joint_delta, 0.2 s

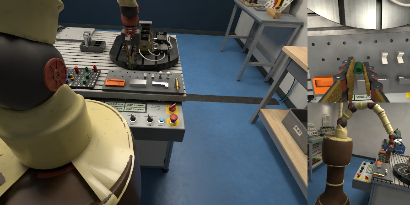R joints 22 32 33 77 -1 37 -8, 615 -238 1003, 0 -1 -100, -23 -97 1, 16. Torso joints 410. Base. Camera -250 -154 1505, 72 -18 -67, -21 -98 4

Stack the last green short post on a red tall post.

R453502498497502504545484 B500500500
